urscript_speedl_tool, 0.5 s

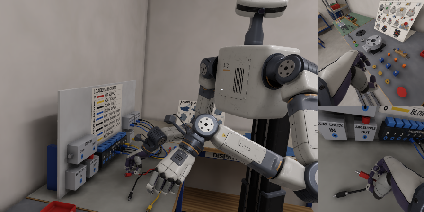R -97 517 1107, -12 92 -37, -74 17 65, 0, tips 17 35 106, 19 50 109, 6 46 62, -10 43 56, -22 42 51. L 15 345 654, -31 93 18, 52 0 86, 18, tips 17 -24 106, 17 -70 107, 6 -44 74, -10 -40 66, -22 -39 60. Base. Camera 574, 1 16 99, 100 -7 0

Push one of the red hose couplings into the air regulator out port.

speedl(in_tool([0.073, 0.096, -0.006, -0.22, 0.31, 1.26]), a=5) # right
rq_move(255) # right
set_thumb([0.000, 0.005, -0.004]) # right
set_index([0.002, -0.005, -0.004]) # right
set_middle([0.000, 0.000, 0.000]) # right
set_ring([0.000, 0.000, 0.000]) # right
set_little([0.000, 0.000, 0.000]) # right
speedl(in_tool([0.000, 0.000, 0.000, 0.00, 0.00, 0.00]), a=5) # left
rq_move(206) # left
set_thumb([0.000, 0.000, 0.000]) # left
set_index([0.000, 0.000, 0.000]) # left
set_middle([0.000, 0.000, 0.000]) # left
set_ring([0.000, 0.000, 0.000]) # left
set_little([0.000, 0.000, 0.000]) # left
set_base([0.000, 0.000, 0.000])
